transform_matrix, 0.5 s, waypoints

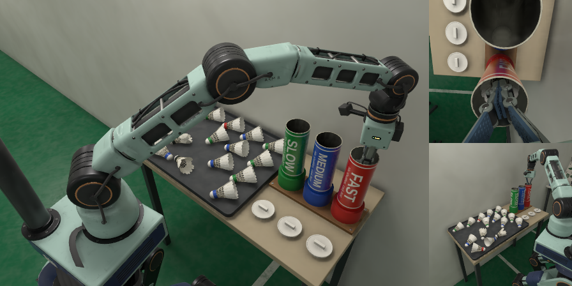R 483 -464 194, 0 0 -100, 99 17 0, 0. Camera -214 -517 845, 60 46 -66, 56 -82 -6
matrix: -0.171 0.985 -0.001 0.483 0.985 0.171 -0.001 -0.464 -0.001 -0.001 -1.000 0.194; gripper: 0.000

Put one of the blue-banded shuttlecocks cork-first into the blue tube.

matrix: -0.171 0.985 -0.001 0.482 0.985 0.171 -0.001 -0.459 -0.001 -0.001 -1.000 0.198
